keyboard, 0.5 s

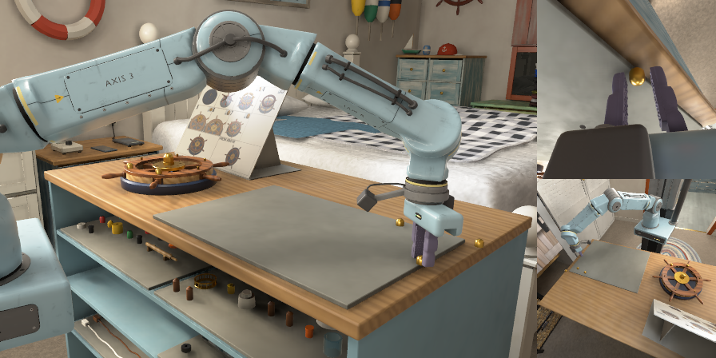R 246 307 721, -1 100 -1, 20 -1 -98, 23. Base. Camera 332, 0 25 97, 100 -1 0

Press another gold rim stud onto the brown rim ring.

> x23
